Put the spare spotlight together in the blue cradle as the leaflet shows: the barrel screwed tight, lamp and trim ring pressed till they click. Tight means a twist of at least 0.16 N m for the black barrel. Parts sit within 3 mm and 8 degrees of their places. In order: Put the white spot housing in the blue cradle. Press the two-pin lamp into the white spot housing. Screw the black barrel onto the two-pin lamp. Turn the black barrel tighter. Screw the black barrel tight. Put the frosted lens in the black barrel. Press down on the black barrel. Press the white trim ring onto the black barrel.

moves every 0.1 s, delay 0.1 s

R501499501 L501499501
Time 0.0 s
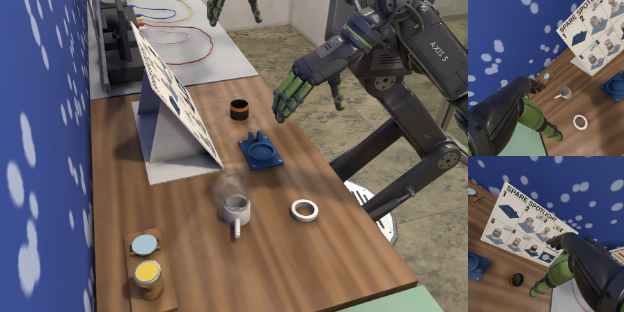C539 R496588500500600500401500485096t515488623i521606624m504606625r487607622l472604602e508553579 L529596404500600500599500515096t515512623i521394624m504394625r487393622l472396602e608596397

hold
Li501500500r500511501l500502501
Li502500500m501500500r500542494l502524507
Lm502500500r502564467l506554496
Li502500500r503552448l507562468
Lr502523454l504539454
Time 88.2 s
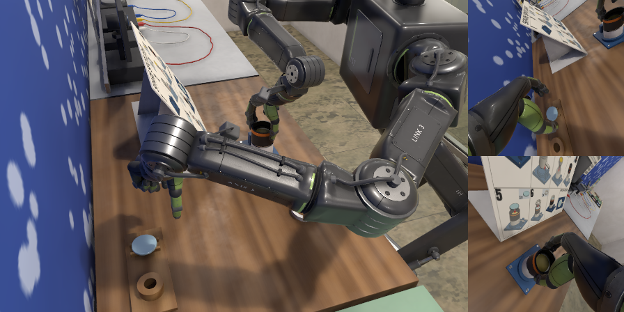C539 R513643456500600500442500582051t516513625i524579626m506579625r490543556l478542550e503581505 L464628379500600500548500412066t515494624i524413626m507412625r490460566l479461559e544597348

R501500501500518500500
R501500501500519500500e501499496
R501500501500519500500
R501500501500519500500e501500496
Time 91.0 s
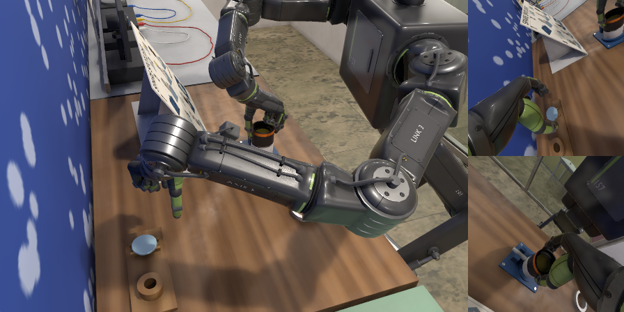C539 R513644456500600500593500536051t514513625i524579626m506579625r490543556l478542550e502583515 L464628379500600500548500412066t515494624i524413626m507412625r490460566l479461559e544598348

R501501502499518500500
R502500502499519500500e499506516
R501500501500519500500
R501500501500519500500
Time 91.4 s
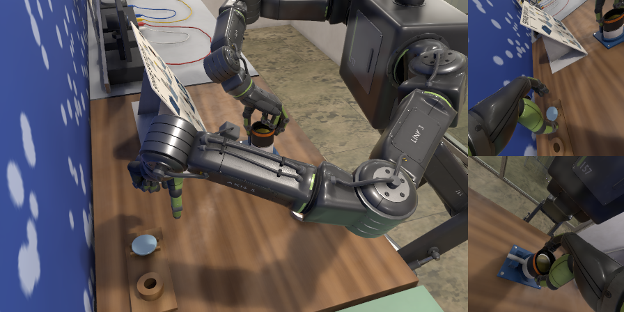C539 R513644456500600500600500509051t515512624i524578625m506579625r490543556l478542550e501585522 L464628379500600500548500412066t515494624i524413626m507412625r490460566l479461559e544598348

R501500501500519500500
R501500501500519500500
R501500501500518500500
R501500501499518500500
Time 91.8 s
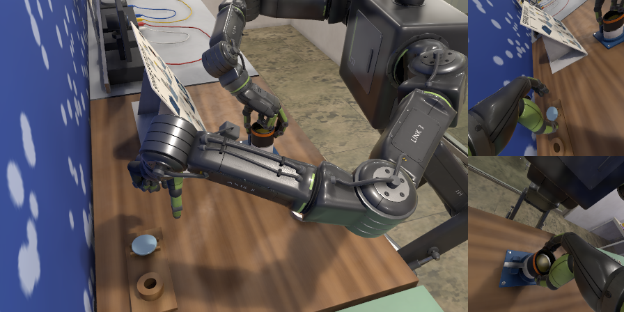C539 R513644456500600500597500478051t515512624i524578625m506579625r490543556l478542550e502585529 L464628379500600500548500412066t515494624i524413626m507412625r490460566l479461559e544598348

R501500501499519500500
R501500501500519500500
R501500501500519500500
R501500501500519500500
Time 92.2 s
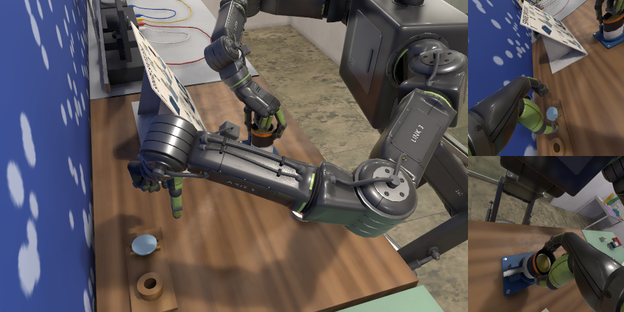C539 R513644456500600500589500454051t515512624i524578625m506579625r490543556l478542550e503584536 L464628379500600500548500412066t515494624i524413626m507412625r490460566l479461559e544598348

R501500502500518500500
R500500502500518500500
R500500501500519500500
R501500501500519501500
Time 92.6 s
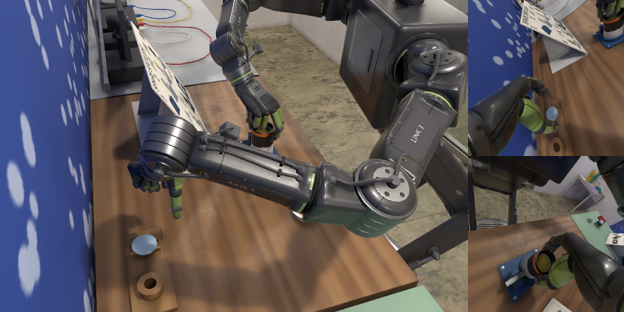C539 R513644456501600500570500428051t515512624i524579625m506579625r490543556l478542550e504582543 L464628379500600500548500412066t515494624i524413626m507412625r490460566l479461559e544598348

R501500501499519501500
R500500501499518500500
R500500501500517500500
R501500501500511500500
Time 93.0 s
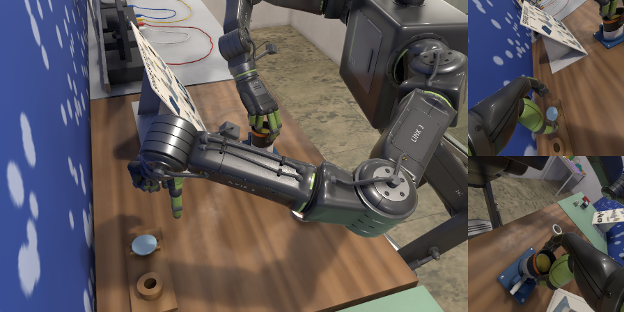C539 R513644456500600500549500413051t515512624i524579625m506579625r490543556l478542550e506578548 L464628379500600500548500412066t515494624i524413626m507412625r490460566l479461559e544598348

R501500501
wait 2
Rt501511499i499495499m500495499
Rt499500500i500499500m500499500
Rt500498500i500502500m500502500
Rt500496500i500504500m500504500
Rt500491500i500511500m500511500r500499502l500499501
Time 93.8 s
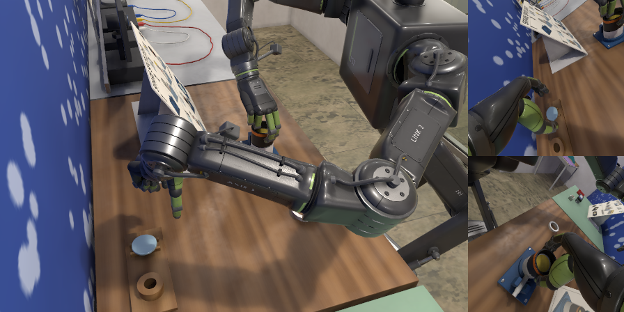C539 R513644456500600500548500412056t515510624i524581625m506581625r490543556l478542550e506578548 L464628379500600500548500412066t515494624i524413626m507412625r490460566l479461559e544598348

Rt500490500i500512500m500511500r500496504l501498505
Rt500494500i500508500m500508500r500499505l500499504
Rr500499503l501498504
Rt500501500r500501504l500499504
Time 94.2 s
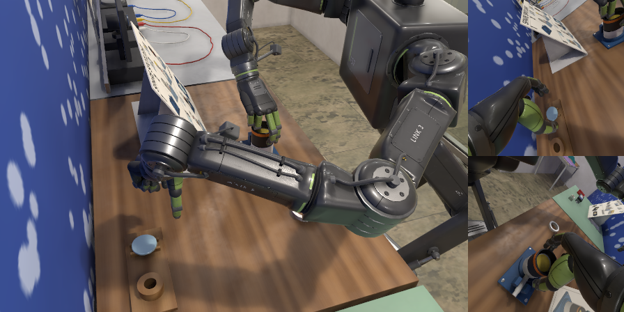C539 R513644456500600500548500412075t515501624i524592625m506592625r490541560l478540555e506578548 L464628379500600500548500412066t515494624i524413626m507412625r490460566l479461559e544598348

Rl501499504
R501499502500496500500r500501503l500500504
R500498502500488500500r500500502
R500498502500481500500
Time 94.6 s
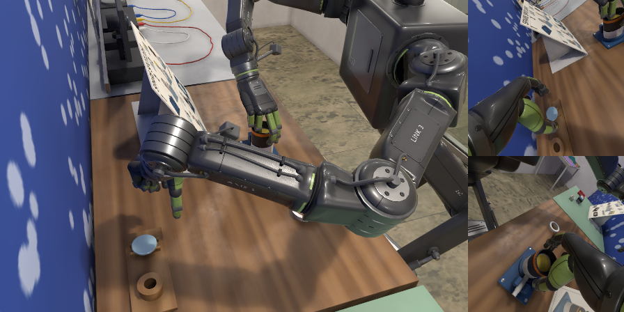C539 R513644456500600500552500415075t515502624i524592625m506592625r490542564l479539559e506579547 L464628379500600500548500412066t515494624i524413626m507412625r490460566l479461559e544598348

R501499502500475500500r500499501
R501500501500471500500r500499501
R501500501500470500500
R501499501500471500500
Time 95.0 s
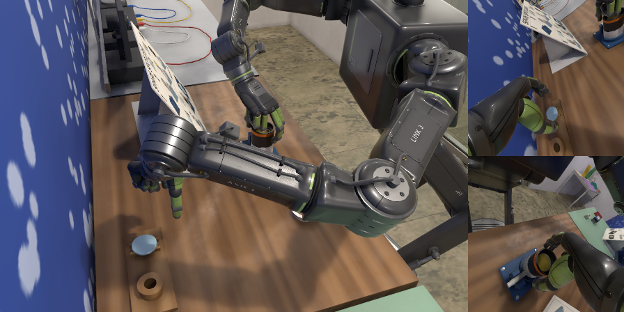C539 R512644457501600500581499441074t515502624i524592625m506592625r490541565l478539560e503584539 L464628379500600500548500412066t515494624i524413626m507412625r490460566l479461559e544598348

R501499501500471501500
R502499501500470501500
R501499501500470500500
R501499500500471500500
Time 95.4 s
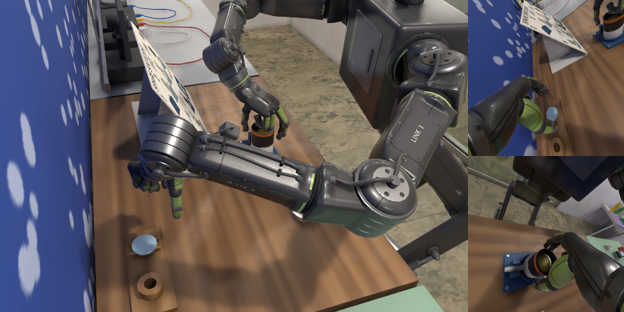C539 R513644457500600500598500482074t515502624i524592625m506592625r490540566l478539560e502586528 L464628379500600500548500412066t515494624i524413626m507412625r490460566l479461559e544598348

R501499500500471500500
R501499501500471501500
R501499501500471501500
R500499501501471501500
